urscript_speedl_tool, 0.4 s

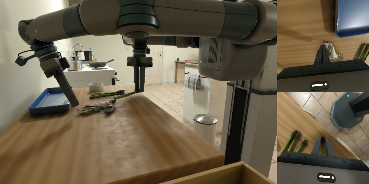R 1 193 830, -2 100 0, 77 2 -64, 19. L -235 178 567, 33 94 10, -30 0 95, 2. Base. Camera 235, 0 24 97, 100 2 0

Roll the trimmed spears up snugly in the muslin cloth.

speedl(in_tool([0.005, -0.017, -0.023, -0.01, -0.03, 0.25]), a=5) # right
rq_move(223) # right
speedl(in_tool([0.000, 0.000, 0.000, 0.00, 0.00, 0.00]), a=5) # left
rq_move(251) # left
set_base([0.000, 0.000, 0.000])
